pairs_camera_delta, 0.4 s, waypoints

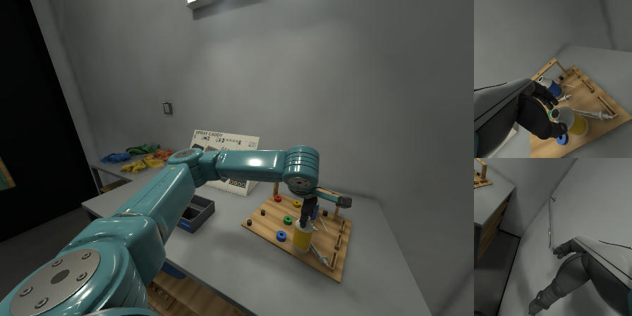R 405 242 -245, 0 94 35, 82 -20 53, 96, tips 15 -12 123, 21 106 124, 4 106 125. L 199 173 467, 0 94 35, -54 30 -78, 40, tips 15 -20 124, 23 -74 125, 7 -74 125. Base. Head 55 21. Camera 451, 0 -94 -35

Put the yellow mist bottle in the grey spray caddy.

R: position x=+0 y=+0 z=+0 thumb thumb_x=+0 thumb_y=+0 thumb_z=+0 index index_x=+0 index_y=+0 index_z=+0 middle middle_x=+0 middle_y=+0 middle_z=+0 | L: position x=+0 y=+0 z=+0 grip=-14 thumb thumb_x=+0 thumb_y=-8 thumb_z=+0 index index_x=+0 index_y=+7 index_z=+0 middle middle_x=+0 middle_y=+7 middle_z=+0 | head pan=-0.1 tilt=+0.0
